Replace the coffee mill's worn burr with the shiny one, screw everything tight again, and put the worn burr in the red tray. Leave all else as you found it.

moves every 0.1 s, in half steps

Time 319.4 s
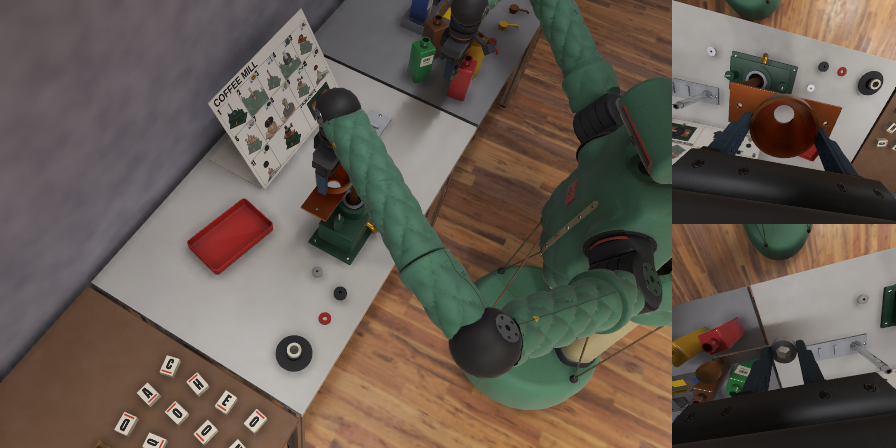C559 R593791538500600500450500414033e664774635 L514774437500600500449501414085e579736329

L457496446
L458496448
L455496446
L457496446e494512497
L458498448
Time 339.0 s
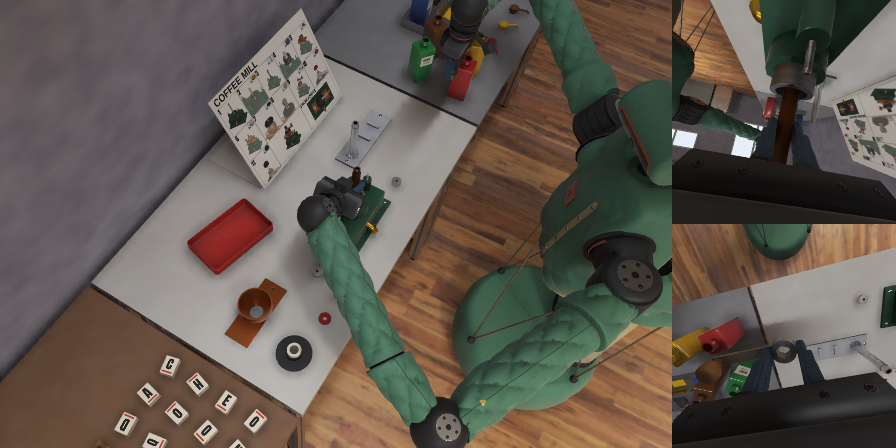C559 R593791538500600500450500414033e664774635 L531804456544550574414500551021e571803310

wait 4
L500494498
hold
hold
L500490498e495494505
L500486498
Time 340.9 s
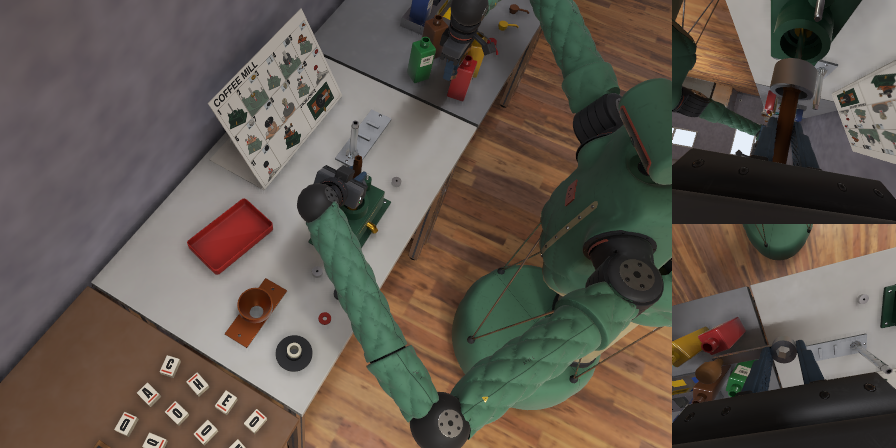C559 R593791538500600500450500414033e664774635 L531793456544550574414501551021e571798311

hold
hold
L501494496
hold
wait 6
L502488496
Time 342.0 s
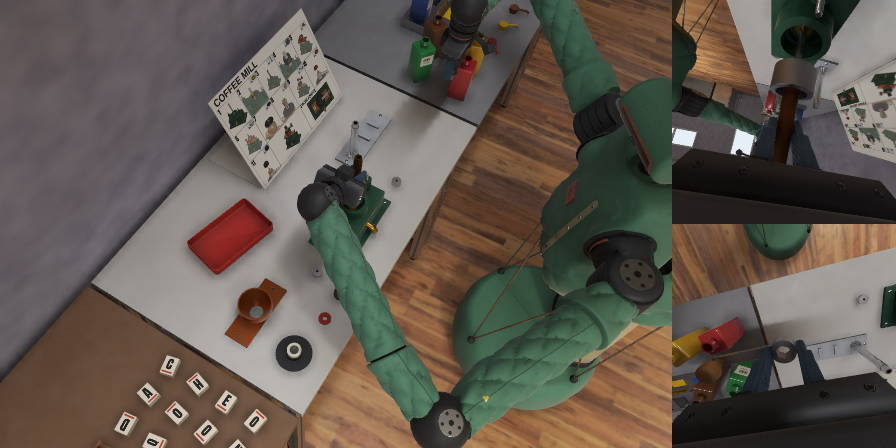C559 R593791538500600500450500414033e664774635 L531792455544550574414501551021e571797310

L502480496
L502472496
L502466496
L500462498
L500460498e492486513
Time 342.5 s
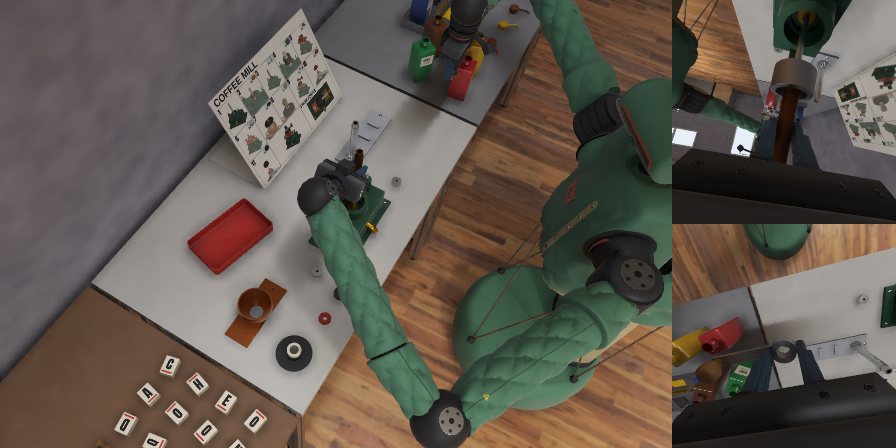C559 R593791538500600500450500414033e664774635 L531786456544550574414500551021e570794311

L501458496
L501456496
L501460496
L501462496
L501460496e492484513
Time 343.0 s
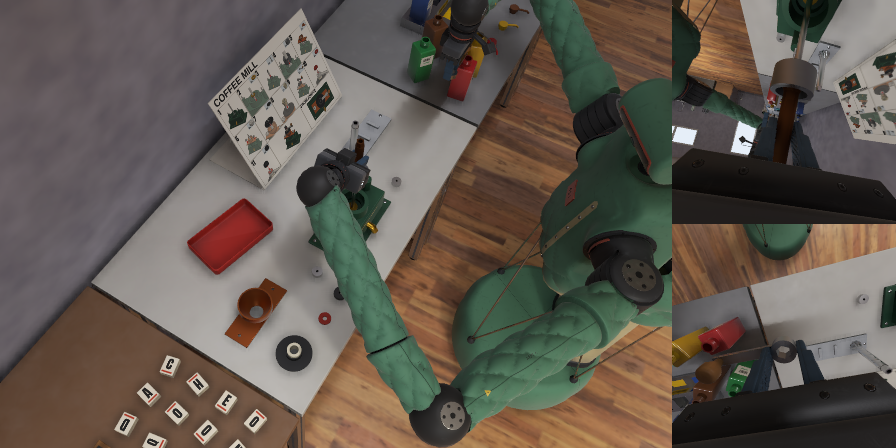C559 R593791538500600500450500414033e664774635 L531777455544550574414501551021e569790313

L501458496
L502458496
L502460498
L502462498
L502464498e494486513
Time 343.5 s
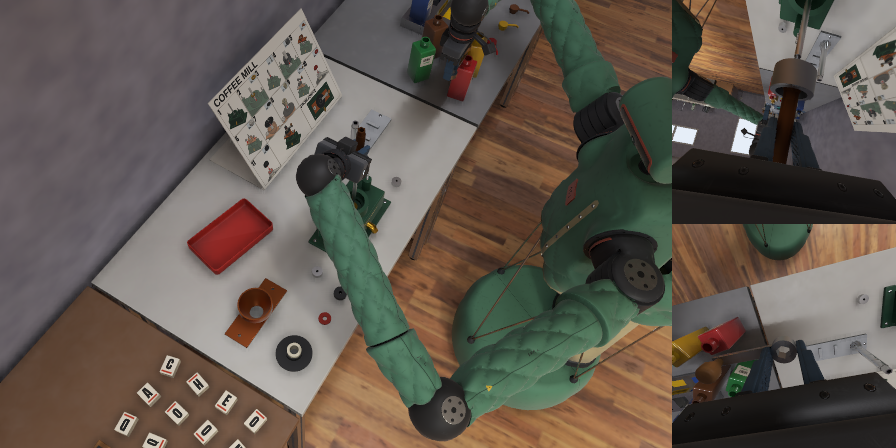C559 R593791538500600500450500414033e665773635 L530767455544551574414501551021e569786315

L502470496
L502476496
L502484496
hold
hold
hold
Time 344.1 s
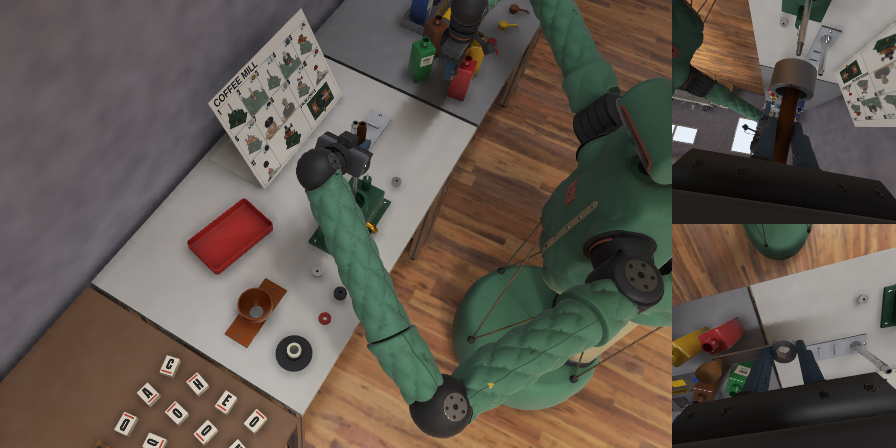C559 R593791538500600500450500414033e664774635 L530763455544550574414500551021e569783316

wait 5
L495496491502496500500
L486496486502490500500
L476498481500482500500
L473498476500478498500
L469498474502474498500e517498476
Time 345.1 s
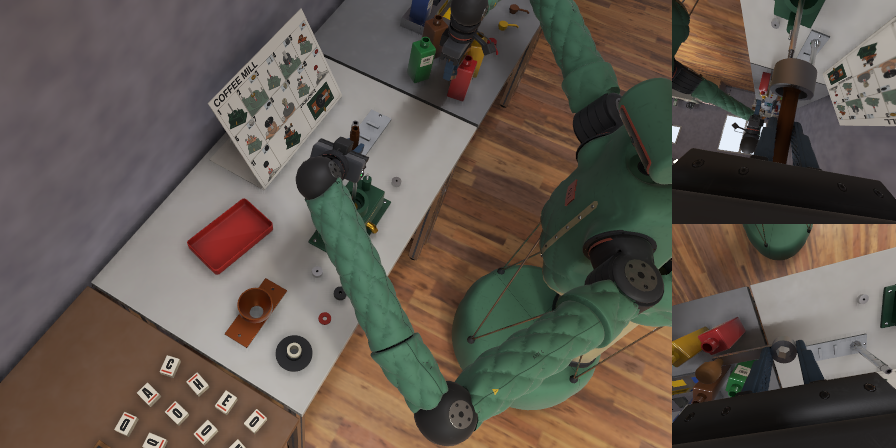C559 R593791538500600500450500414033e664774635 L526764452535550579408501540021e571784311

L465498473500472500500
L463496473500472500500
L463498475500472500500
L463498475500472500500
L465498475500472500500e517492480
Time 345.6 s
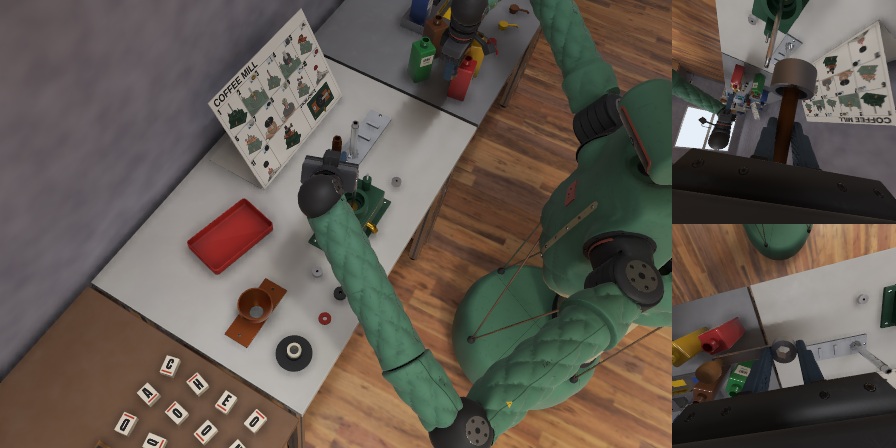C559 R593791538500600500450500414033e664774635 L515765446514550585401500515021e577782304

L465498473502470500500
L465498473502472500500
L463498473500472500500
L463498475500472500500
L465500475500470500500
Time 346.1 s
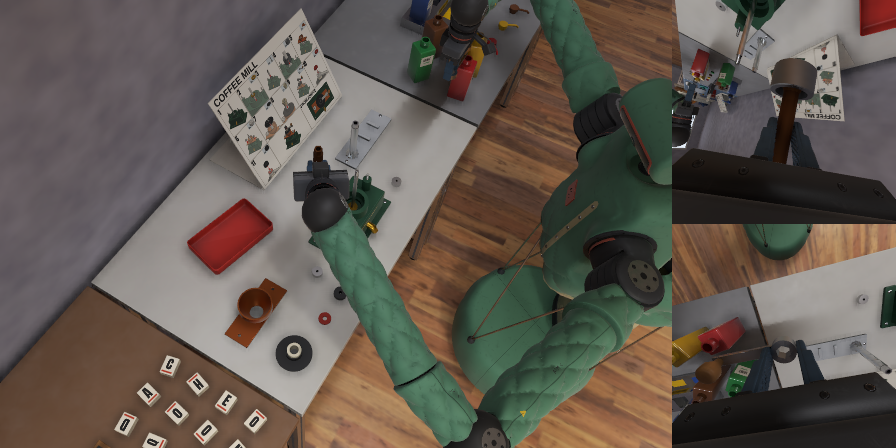C559 R593791538500600500450500414033e664774635 L505766440490550586401500489021e583779298

L467504474500472498500e513488490
L467504474502472500500
L469508476502472500500
L471512478500472500500
L472516480500472500500
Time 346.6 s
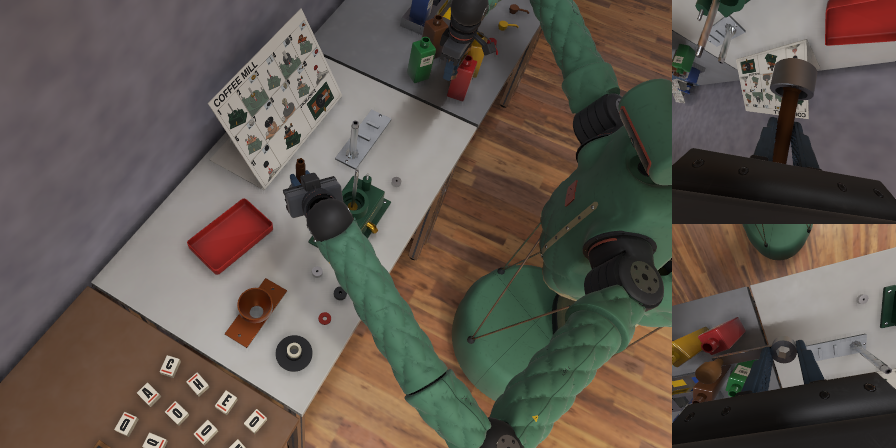C559 R593791538500600500450500414033e664774635 L495769434469550581407501463021e588776294

L474518483500472500500e506484497
L476524483500472500500
L480532483500470500500
L480540483500470500500
L485544488500472500500
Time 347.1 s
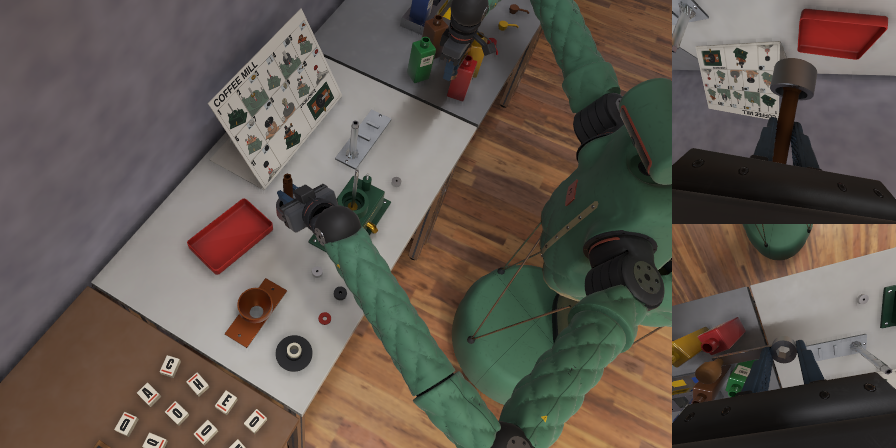C559 R593791538500600500450500414033e664774635 L488778430448550570420500440021e591772291

L487550490500472500500e495494505
L491556493500474500500
L493556495500476500500
L495560495500478498500
L495558495502480500500e482518512
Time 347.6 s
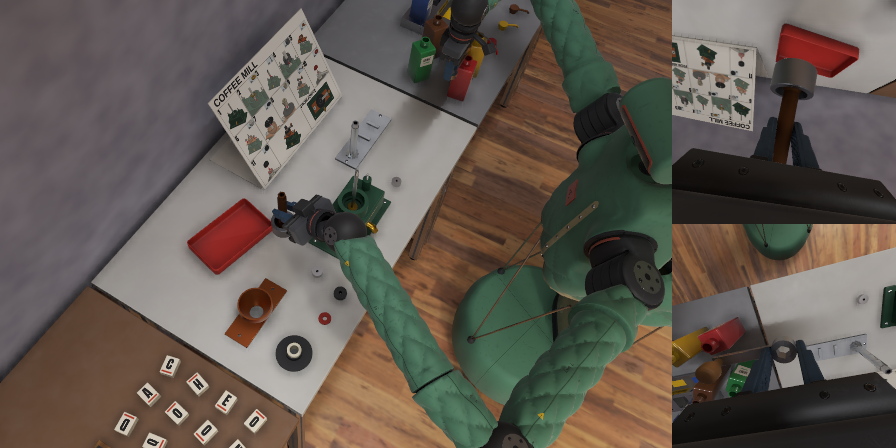C559 R593791538500600500450500414033e664773635 L484794428434550555436500423021e590773292

L497556496502480500500
L498556498500482500500
L500558498500486500500
L500558498500490500500e482530512
L500558498500494500500
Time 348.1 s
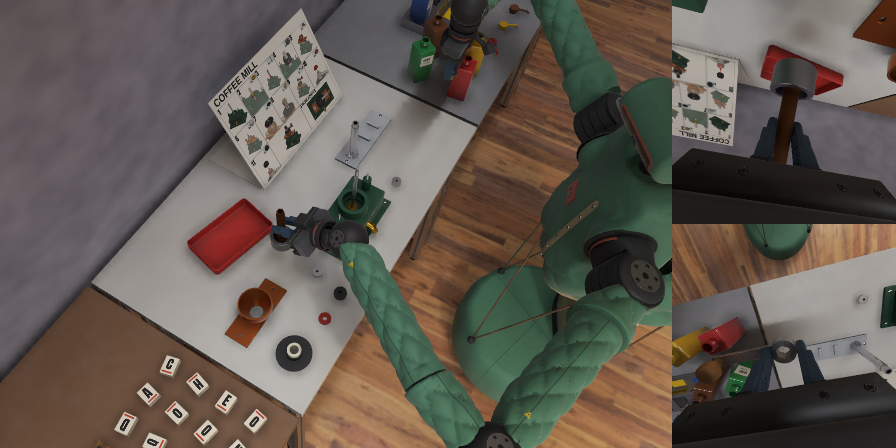C559 R593791538500600500450500414033e664773635 L483811427426550545448501415021e587780293

L502558498
L502552498e487528508
L502548498
L504536501
L504526501
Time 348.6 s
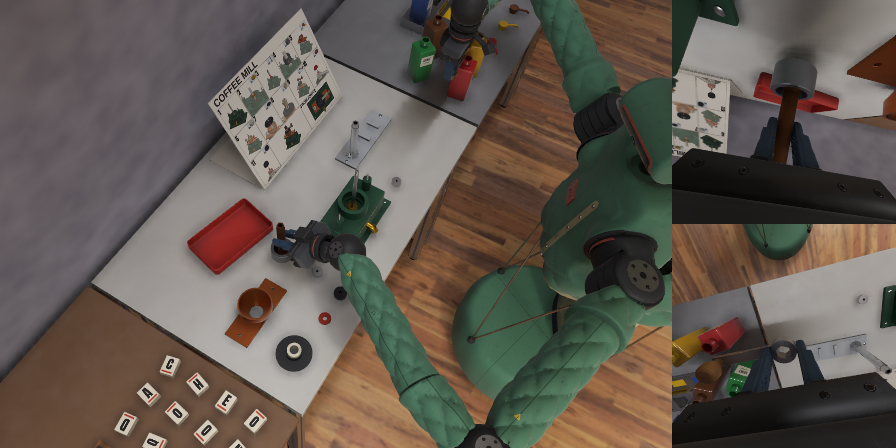C559 R593791538500600500450500414033e664773635 L482826427426550544449501414021e586787293

L504510501
hold
hold
hold
L502494498
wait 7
L502496498
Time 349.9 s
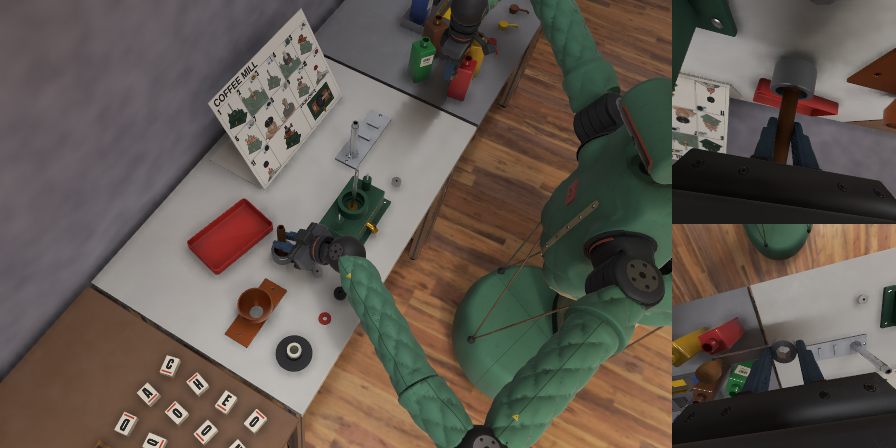C559 R593791538500600500450500414033e664773635 L483828427426550544449501414021e585788293

L502500498
L502502498
L502502498e491502511
L502502498
L502500500
